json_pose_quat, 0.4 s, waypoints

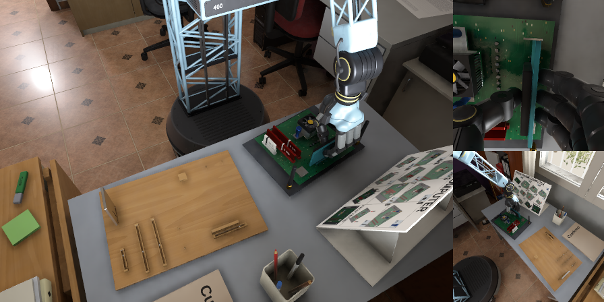R 760 31 824, 3 0 -100, 99 13 3, 14, tips 0 -20 176, 30 18 178, 0 18 178, -30 18 179. Camera 1146 -508 1552, -55 27 -79, 45 89 -1
{"arm": {"position": [0.760, 0.031, 0.824], "rotation": [0.012, 0.658, 0.753, 0.012], "gripper": 0.014, "thumb": [0.000, -0.020, 0.176], "index": [0.030, 0.018, 0.178], "middle": [0.000, 0.018, 0.178], "ring": [-0.030, 0.018, 0.179]}}

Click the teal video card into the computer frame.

{"arm": {"position": [0.760, 0.031, 0.827], "rotation": [0.012, 0.658, 0.753, 0.011], "gripper": 0.016, "thumb": [0.000, -0.021, 0.176], "index": [0.030, 0.019, 0.178], "middle": [0.000, 0.019, 0.178], "ring": [-0.030, 0.019, 0.179]}}
